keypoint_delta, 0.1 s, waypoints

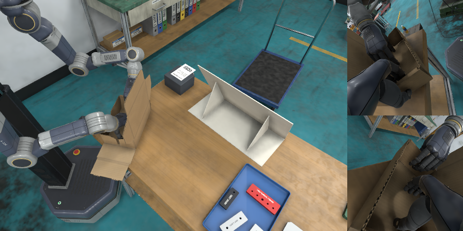R -220 841 567, 16 99 -4, 30 -2 95, 69, tips 14 4 124, 20 88 125, 4 89 125, -13 90 121, -27 92 108. L -202 824 718, 6 100 -2, 23 0 97, 18, tips 15 -35 122, 20 -68 125, 4 -68 125, -13 -67 121, -27 -66 109. Base. Camera 1708, 0 79 61, 100 0 0

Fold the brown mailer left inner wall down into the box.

R500508499501501505497500497t501501500i501501500m500500500r500500500l500500500 L502507503496499484502499511t503473487i500520494m501510496r500504499l500500500 B500500500
